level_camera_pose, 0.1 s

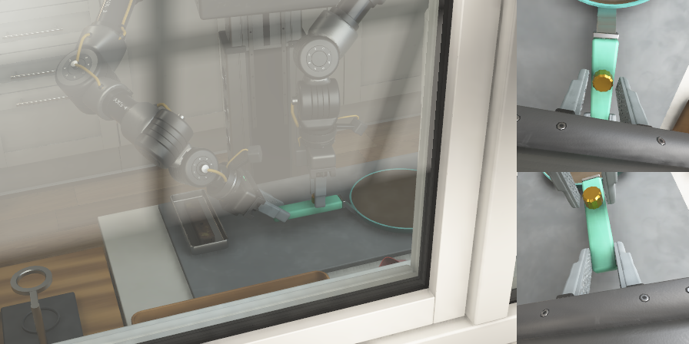R 4 941 1369, 73 64 22, 29 0 -96, 29. L 80 924 1391, 0 100 0, 14 0 -99, 36. Camera 1003, -2 53 85, 100 4 0
R501735592573564522529500404029 L520731598500600500514500401036

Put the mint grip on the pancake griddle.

R501735592574564522529500404000 L520731598500600500541500409036
